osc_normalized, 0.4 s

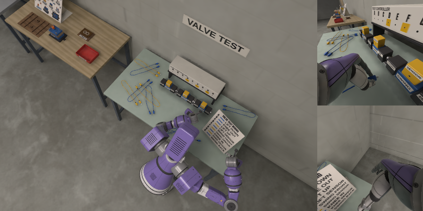R 418 -279 383, 27 46 -85, 39 -85 -34, 71, tips 16 -12 123, 15 105 124, 6 44 75, -10 40 66. L 533 249 91, 47 -8 -88, 11 -98 15, 1, tips 16 -36 124, 17 -59 125, 7 -45 63, -11 -43 55. Base. Camera -297 -197 2198, 27 30 -91, 78 -63 2

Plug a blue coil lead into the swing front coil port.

[0.000, 0.000, 0.000, 0.000, 0.000, 0.000, -0.48, 0.000, 0.000, 0.000, 0.000, 0.000, 0.000, 0.000, 0.000, 0.000, 0.000, 0.000, 0.000, 0.181, 0.124, -0.149, 0.005, 0.034, 0.224, 0.99, 0.006, -0.004, -0.004, 0.000, 0.006, -0.003, 0.000, 0.000, 0.000, 0.000, 0.000, 0.000, 0.000, 0.000, 0.000]
